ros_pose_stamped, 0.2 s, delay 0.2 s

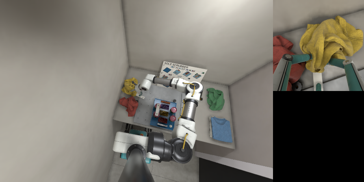R 508 124 854, 18 44 -88, 64 -73 -23, 63, tips 0 -3 198, -16 5 187, -82 47 197. Base. Camera 45 3 1916, 40 7 -92, 16 -99 0
pose: {position: {x: 0.5076, y: 0.1243, z: 0.8541}, orientation: {x: -0.917, y: -0.316, z: -0.161, w: 0.182}}
gripper: {position: 0.0634}
thumb: {thumb_x: 0.0000, thumb_y: -0.0026, thumb_z: 0.1981}
index: {index_x: -0.0162, index_y: 0.0055, index_z: 0.1870}
middle: {middle_x: -0.0818, middle_y: 0.0474, middle_z: 0.1967}
base: {forward: 0.0000, left: 0.0000, turn_left: 0.000}

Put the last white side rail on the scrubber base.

pose: {position: {x: 0.5092, y: 0.1244, z: 0.8399}, orientation: {x: -0.932, y: -0.321, z: -0.111, w: 0.125}}
gripper: {position: 0.0441}
thumb: {thumb_x: 0.0000, thumb_y: 0.0050, thumb_z: 0.1942}
index: {index_x: -0.0117, index_y: -0.0064, index_z: 0.1863}
middle: {middle_x: -0.0697, middle_y: 0.0403, middle_z: 0.2048}
